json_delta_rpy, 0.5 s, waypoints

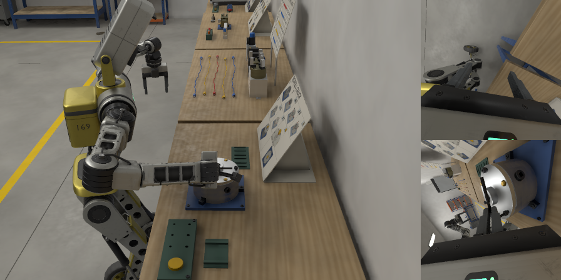R 321 -315 150, 25 83 -50, -15 -48 -87, 5. L 234 358 165, 0 0 -100, 100 -7 0, 80. Base. Camera 51 -1472 912, 20 85 -48, 97 -24 -2

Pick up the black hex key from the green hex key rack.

{"right": {"position": {"x": -0.4, "y": -0.3, "z": -5.2}, "rotation": {"roll": -0.1, "pitch": -0.3, "yaw": -1.3}, "grip": 0.00}, "base": {"forward": 0.1, "left": 0.0, "turn_left": 0.0}}
